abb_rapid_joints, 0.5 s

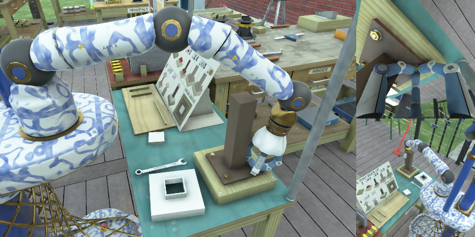R joints 14 73 -15 52 15 69 50, 588 -205 813, -20 7 -98, 21 -97 -11, 7, tips 0 -11 133, 12 8 133, -9 5 133. Torso joints 580. Base. Camera 224 -611 1349, 25 78 -57, 95 -31 -2
MoveAbsJ [14.4,72.8,-15.2,52.2,15.0,69.0,49.5], vmax, fine, tool0;
g_MoveTo 7.4;
Set_thumb [0.0,-10.7,132.6];
Set_index [12.1,7.8,132.6];
Set_middle [-8.6,5.3,132.8];
Set_torso [580.1];
Set_base [0.0,0.0,0.0];

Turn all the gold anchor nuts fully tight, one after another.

MoveAbsJ [14.3,73.7,-16.1,50.9,15.8,69.7,54.0], vmax, fine, tool0;
g_MoveTo 5.0;
Set_thumb [0.0,6.0,118.5];
Set_index [-10.6,-5.5,110.2];
Set_middle [11.3,-5.9,114.1];
Set_base [0.2,-0.1,0.0];
